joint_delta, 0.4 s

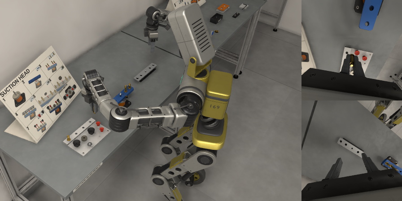R joints 98 69 -67 118 -72 115 -152, 340 -299 1052, 0 0 -100, -43 90 0, 60. L joints 100 35 -96 85 98 -91 118, 506 172 949, 0 0 -100, -94 35 0, 11. Torso joints 354. Base. Camera 3 1228 2118, 15 -71 -69, -97 -25 5

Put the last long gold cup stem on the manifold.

R501500500499500501500500 L518418512571526504653489 T499 B500500500
